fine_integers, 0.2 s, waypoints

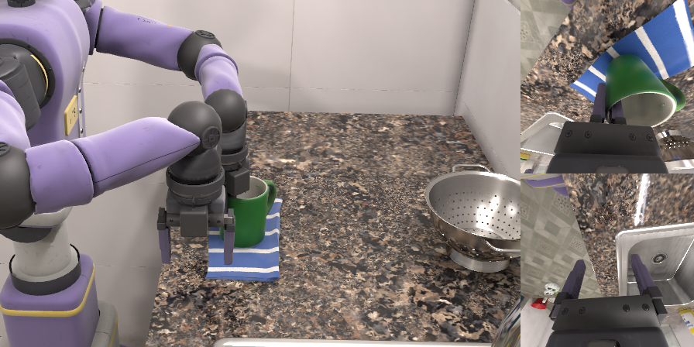R 300 -261 140, 0 0 -100, 100 1 0, 68. L 326 -52 65, 1 0 -100, 74 67 0, 6. Camera 371 -963 671, 1 86 -50, 100 0 2
29992,-26056,13970,22146,22266,-39,6800,32623,-5179,6541,12758,28629,11,554

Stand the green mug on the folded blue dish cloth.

30000,-26046,13969,22297,22224,-1,6800,32624,-5173,6541,12785,28698,90,1153
